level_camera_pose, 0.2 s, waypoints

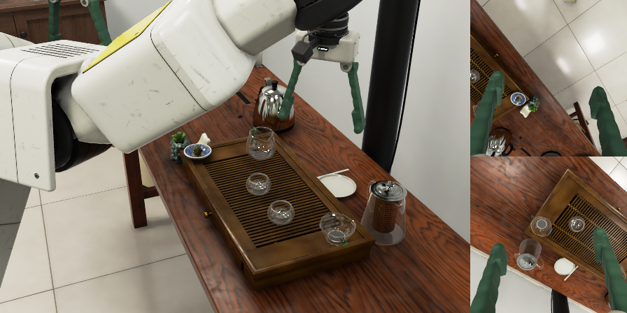R 149 462 879, 0 100 0, -91 0 40, 124. L -319 400 1067, 0 100 0, -92 0 40, 124. Camera 830, -1 52 85, 100 1 0
R537615470500600500409500540124 L420600517500600500408500540124

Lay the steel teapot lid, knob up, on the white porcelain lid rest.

R537627470500600500408500540124 L420612517
